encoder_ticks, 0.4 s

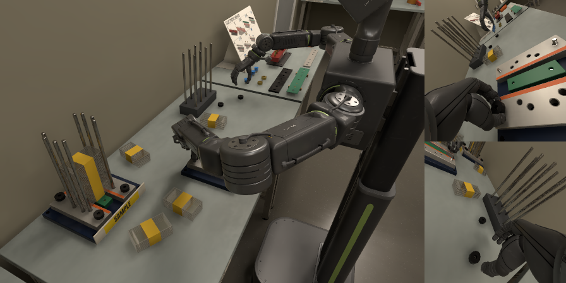R joints 70 77 -76 108 91 -49 -11, 496 -310 88, 0 0 -100, 78 63 0, 45, tips 13 11 105, 17 69 105, 3 69 105, -11 69 102, -23 71 91. L joints 100 67 -117 110 108 -39 -35, 468 228 53, 0 1 -100, -43 90 1, 20, tips 13 -24 104, 20 -56 105, 5 -56 105, -8 -36 48, -18 -35 43. Torso joints 713. Base. Camera 103 882 691, 33 -72 -61, -91 -42 1
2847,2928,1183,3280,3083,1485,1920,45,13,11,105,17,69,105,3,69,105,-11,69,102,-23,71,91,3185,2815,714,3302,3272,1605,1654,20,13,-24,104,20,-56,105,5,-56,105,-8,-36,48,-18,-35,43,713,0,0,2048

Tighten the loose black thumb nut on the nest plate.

2844,2927,1181,3279,3082,1489,1919,45,13,10,105,17,69,105,3,68,105,-11,70,102,-23,71,91,3095,2703,819,3106,3511,1309,1085,6,15,-40,99,19,-47,102,5,-48,102,-9,-35,48,-18,-35,43,715,0,0,2048
